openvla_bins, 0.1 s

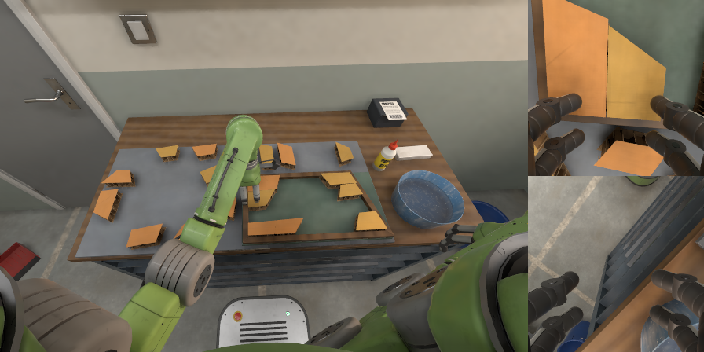R 518 205 576, 0 56 83, -69 -60 40, 64, tips 18 -40 147, 18 40 147, -18 40 147, -18 -40 146. L -45 45 716, 0 56 83, 11 82 -55, 60, tips 18 38 147, 18 -38 147, -18 -37 147, -18 37 146. Base. Head -3 56. Camera 701, 0 -56 -83

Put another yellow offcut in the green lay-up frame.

128 128 128 128 128 128 129 128 128 128 128 128 128 128 128 128 128 128 128 111 119 134 128 128 128 127 128 128 128 128 129 128 128 128 128 128 128 128 128 128 128 128 128
